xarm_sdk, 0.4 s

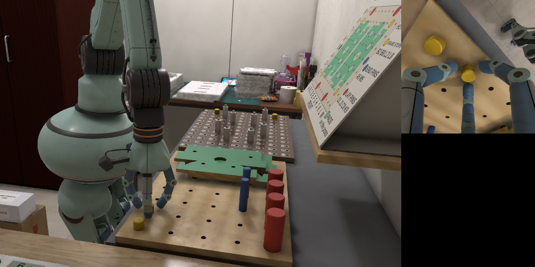R 276 -407 917, 0 0 -100, -26 97 0, 36, tips 0 -26 147, 23 13 147, -23 13 147. Base. Camera 500 -1054 1311, -17 93 -32, 98 19 3
arm.set_servo_cartesian([276.4, -406.7, 917.0, 180.0, -0.1, -164.9])
arm.set_gripper_position(217)
arm.move_thumb(0.0, -26.1, 146.6)
arm.move_index(22.6, 13.4, 146.8)
arm.move_middle(-22.6, 13.4, 146.7)
base.move(0.0, 0.0, 0.0)

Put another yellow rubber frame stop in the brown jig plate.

arm.set_servo_cartesian([276.0, -406.5, 915.9, 180.1, -0.1, -164.9])
arm.set_gripper_position(156)
arm.move_thumb(0.0, -21.1, 146.6)
arm.move_index(17.6, 10.4, 146.8)
arm.move_middle(-18.5, 10.4, 146.7)
